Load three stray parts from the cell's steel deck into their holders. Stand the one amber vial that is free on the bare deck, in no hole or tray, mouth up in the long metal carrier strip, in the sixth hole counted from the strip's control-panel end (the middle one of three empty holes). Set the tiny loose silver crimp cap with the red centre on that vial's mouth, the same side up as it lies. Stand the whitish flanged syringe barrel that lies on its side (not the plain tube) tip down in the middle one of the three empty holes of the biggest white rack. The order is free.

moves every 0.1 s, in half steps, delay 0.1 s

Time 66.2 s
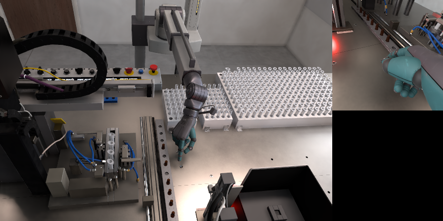C544 R541699399527592472428500430000t535581594i529613615m505531582r491529578l479533577e541655460

Rm500498493r500499494l502499496
R500504500t500499499l501499497
R501514503
R501522503l501499497
R500522500
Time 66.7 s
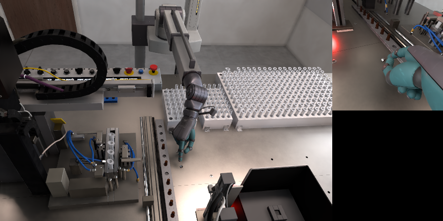C544 R541701399527592472428500430000t533578594i529611616m505529574r492526568l481529568e542656460

R499518497l501500497
R500514496
R500510496
R501506496
R502502494
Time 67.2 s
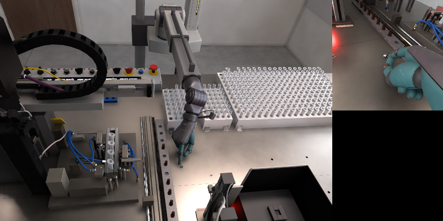C544 R541705399527592472428500430000t533578594i529611616m505529574r492526568l481529565e542660459

R503498493
R502496494
R502494494
R500494494
R500496494
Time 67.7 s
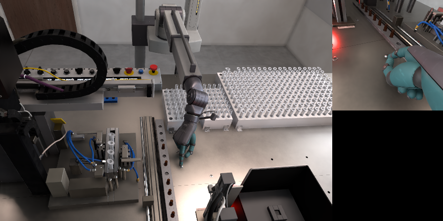C544 R542704397527592472428500430000t533578594i529611616m505529574r492526568l481529565e543660458

R502494494
R502492494
R501492496
hold
R498498499
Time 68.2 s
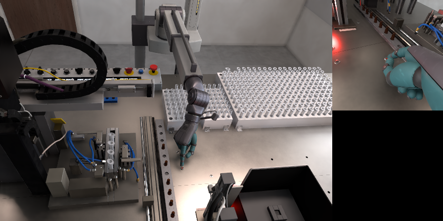C544 R543703396527592472428500430000t533578594i529611616m505529574r492526568l481529565e543658457

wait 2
R500500494
R503500488
R502504490
R500508494
R499508497
